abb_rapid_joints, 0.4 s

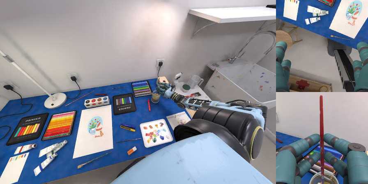R joints -37 63 -2 88 50 41 101, 462 -481 200, 99 14 0, 14 -99 0, 3, tips 19 -10 131, 19 9 131, -19 10 131, -19 -10 131. L joints 119 57 -90 86 105 -116 123, 465 327 524, 0 0 -100, 0 -100 0, 112, tips 19 66 131, 19 -66 131, -19 -66 131, -19 66 131. Torso joints 774. Base. Head -34 49. Camera 117 -45 732, 54 -37 -75, -56 -83 0
T_ROB_R: MoveAbsJ [-37.2,63.4,-2.2,87.8,50.2,40.9,100.6], vmax, fine, tool0;
T_ROB_R: g_MoveTo 2.8;
T_ROB_R: Set_thumb [18.6,-9.6,131.0];
T_ROB_R: Set_index [18.6,9.4,131.4];
T_ROB_R: Set_middle [-18.6,10.0,130.7];
T_ROB_R: Set_ring [-18.6,-9.7,131.1];
T_ROB_L: MoveAbsJ [119.4,57.0,-89.8,86.1,105.4,-115.6,122.7], vmax, fine, tool0;
T_ROB_L: g_MoveTo 111.7;
T_ROB_L: Set_thumb [18.6,66.1,131.1];
T_ROB_L: Set_index [18.6,-66.1,131.0];
T_ROB_L: Set_middle [-18.6,-66.1,131.0];
T_ROB_L: Set_ring [-18.6,66.1,131.1];
Set_torso [774.3];
Set_base [0.0,0.0,0.0];
Set_head [-34.3,48.8];

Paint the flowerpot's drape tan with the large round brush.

T_ROB_R: MoveAbsJ [-49.0,66.7,9.2,95.0,55.6,39.3,98.1], vmax, fine, tool0;
T_ROB_R: g_MoveTo 0.2;
T_ROB_R: Set_thumb [18.6,-6.3,129.5];
T_ROB_R: Set_index [18.6,4.4,129.4];
T_ROB_R: Set_middle [-18.6,5.6,129.5];
T_ROB_R: Set_ring [-18.6,-5.2,129.6];
T_ROB_L: MoveAbsJ [119.4,57.0,-89.8,86.0,105.4,-115.6,122.6], vmax, fine, tool0;
Set_base [0.1,0.1,0.0];
